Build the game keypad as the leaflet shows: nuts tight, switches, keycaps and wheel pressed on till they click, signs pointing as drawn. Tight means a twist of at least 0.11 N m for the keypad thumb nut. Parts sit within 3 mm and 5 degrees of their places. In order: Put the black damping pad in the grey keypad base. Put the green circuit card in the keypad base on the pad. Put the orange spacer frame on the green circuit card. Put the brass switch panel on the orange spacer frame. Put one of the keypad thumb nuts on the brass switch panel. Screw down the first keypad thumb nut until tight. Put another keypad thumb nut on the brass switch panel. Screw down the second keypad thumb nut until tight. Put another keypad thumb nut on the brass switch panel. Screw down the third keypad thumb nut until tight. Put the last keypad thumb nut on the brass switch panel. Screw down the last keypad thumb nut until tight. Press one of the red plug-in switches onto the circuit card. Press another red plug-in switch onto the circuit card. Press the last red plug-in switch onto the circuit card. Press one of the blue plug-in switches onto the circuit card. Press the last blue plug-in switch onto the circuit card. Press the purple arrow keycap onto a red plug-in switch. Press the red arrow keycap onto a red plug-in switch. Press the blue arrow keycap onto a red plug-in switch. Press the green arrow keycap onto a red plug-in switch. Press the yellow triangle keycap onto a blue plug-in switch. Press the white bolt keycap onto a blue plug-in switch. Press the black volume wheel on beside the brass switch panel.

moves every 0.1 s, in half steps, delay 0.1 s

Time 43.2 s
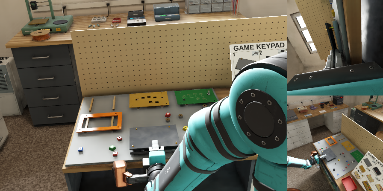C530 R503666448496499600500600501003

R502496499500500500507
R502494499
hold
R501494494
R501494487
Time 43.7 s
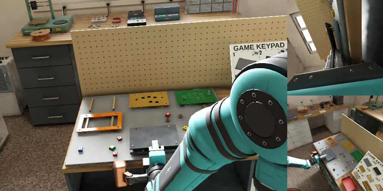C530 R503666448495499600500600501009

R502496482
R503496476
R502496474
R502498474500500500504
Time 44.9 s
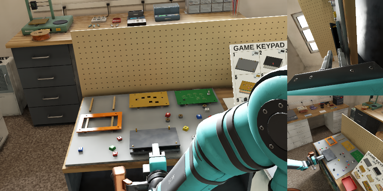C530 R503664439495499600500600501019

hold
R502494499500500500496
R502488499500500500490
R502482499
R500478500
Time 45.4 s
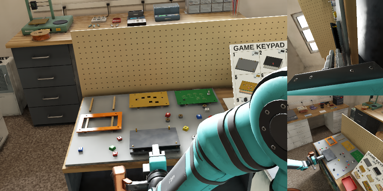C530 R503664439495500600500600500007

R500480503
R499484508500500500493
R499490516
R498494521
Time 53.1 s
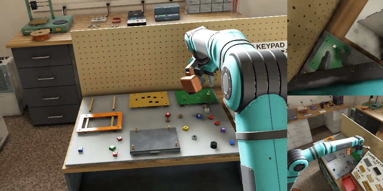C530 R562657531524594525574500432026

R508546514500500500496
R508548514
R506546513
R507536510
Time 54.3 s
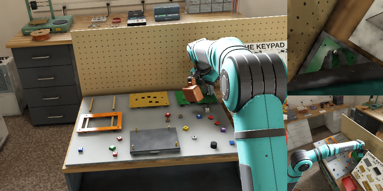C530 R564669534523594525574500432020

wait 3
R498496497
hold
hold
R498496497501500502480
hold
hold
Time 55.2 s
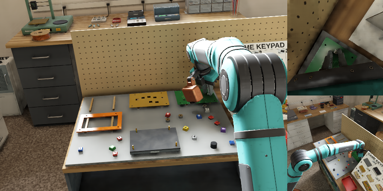C530 R564668534523594525574500432005

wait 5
R500492500
R500484500
R498476501
R499468498
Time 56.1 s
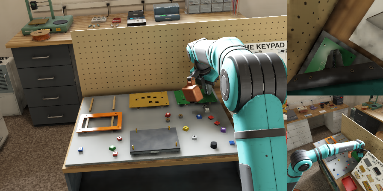C530 R564668534523594525574500432005

R499464498
R498464497
R499468498
R499474498
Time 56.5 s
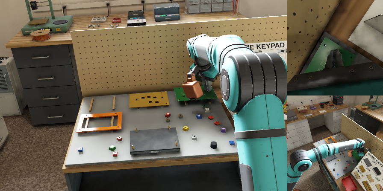C530 R564664534523594525574500432005

hold
R500490497
hold
hold
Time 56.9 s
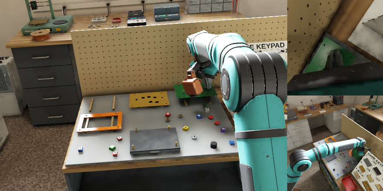C530 R563661535523594525574500432005

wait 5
R489490491
R477484482
R461472469
R448462458
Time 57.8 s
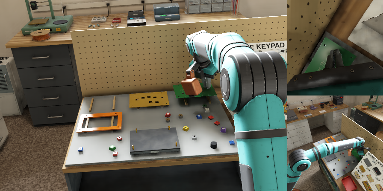C530 R561660533523594525574500432005

R439458448
R437462442
R438470436
R441478434
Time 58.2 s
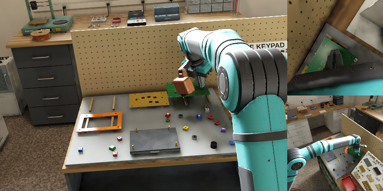C530 R552654525523594526574500432005

R446488430
R451496427
R451498424
R451500420
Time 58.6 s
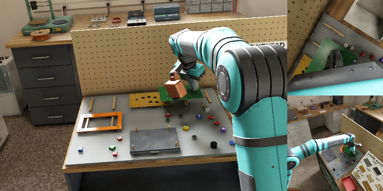C530 R544653514523594526574500432005

R451498417
R452498414
R455498412
R456498411
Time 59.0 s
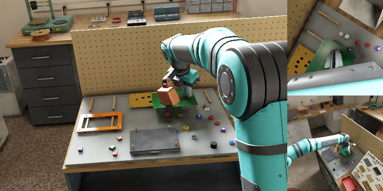C530 R537654502523594526574500432005

R458496410
R459496411
R458494410
R457496408
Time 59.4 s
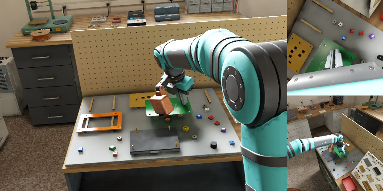C530 R530654488523594526574500432005

R459498407500498500500
R458502410
R460504413
R461508417
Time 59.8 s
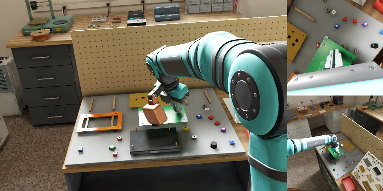C530 R524654475523594526574500433005

R465514422
R466522428
R472524439
R475522451
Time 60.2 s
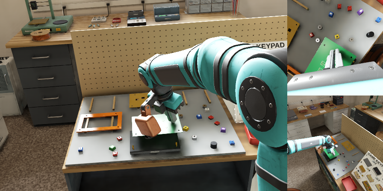C530 R519657464523594526574500433005

R484516467
R492506481
hold
hold
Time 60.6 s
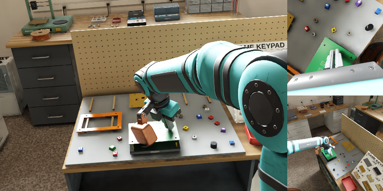C530 R517659460523594526574500433005

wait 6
R500500497
R500502497
R502506496500502500500
R503508498
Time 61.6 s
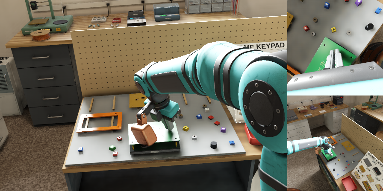C530 R517660460523594526574500433005

R504510495
R504510495498502501500
R504508495
R502506496
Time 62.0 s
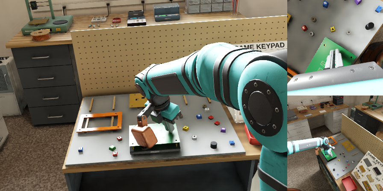C530 R517661459523594525574500432005

hold
hold
R500498497
hold
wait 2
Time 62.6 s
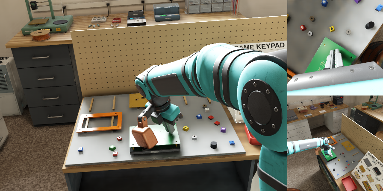C530 R517662459523594525573500432005

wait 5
R500496500
hold
hold
R499498498
R499500498
R498502497
R499504498
R500504497
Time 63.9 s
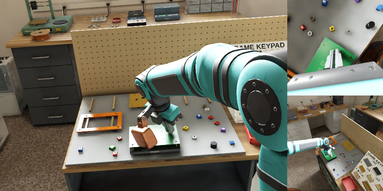C530 R517663459523594525573500432005

R500504497
hold
hold
hold
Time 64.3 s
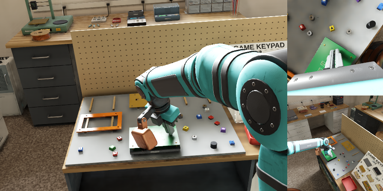C530 R517664459523594525573500432005

hold
R499500498
R499502498
R499504498
R500506500
R500508497
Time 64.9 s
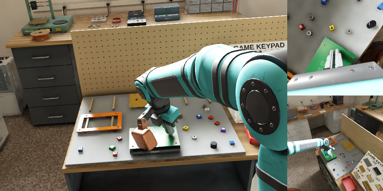C530 R517664459523594525573500432005

R500510497
R500510497
R500508497
hold
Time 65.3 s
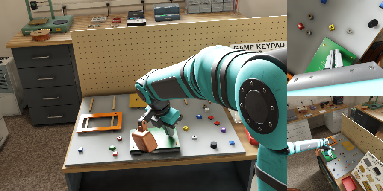C530 R517666459523594525573500432005

hold
hold
R500498497500500500517
hold
hold
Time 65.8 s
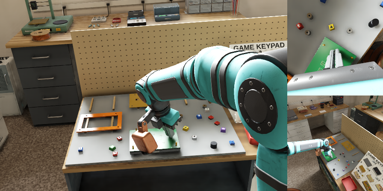C530 R517667459523594525573500432021

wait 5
R500498500
hold
hold
R502482499500500500504
R502466499500500500510
R500450500498504501500
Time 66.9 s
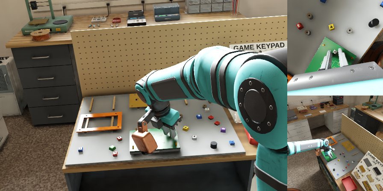C530 R517666459523594525573500432031

R495446503498510504500
R483452510496518505500
R467460523494524509505
R449468539493530510500
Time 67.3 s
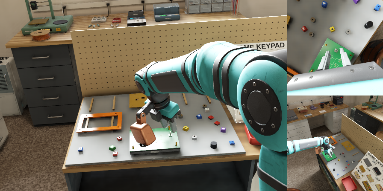C530 R516658460523595522569500428037

R433472555492532513503
R417476563492534513500
R406480569492534513500
R400484570492534513500
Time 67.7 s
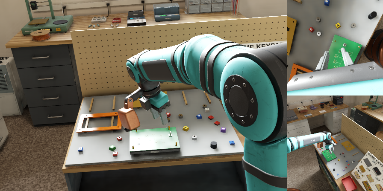C530 R506654468520597515556501417040

R400488573494532512504
R404492573494532512500
R408494570494530512500
R411500565495530513500
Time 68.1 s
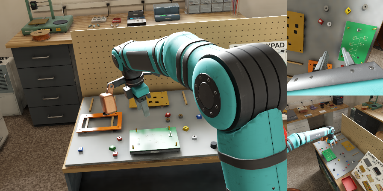C530 R490653480516599508541501409044

R415506560496528512500
R416514554496526512500
R415520553498524511500
R414526551498524511500
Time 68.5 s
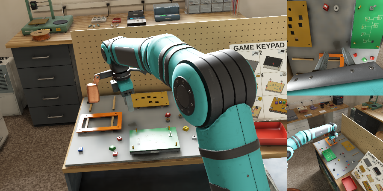C530 R477654489510599503526500403044

R413530550499524513500
R413536547499524513500
R418542543498524511500
R431538537500520510500
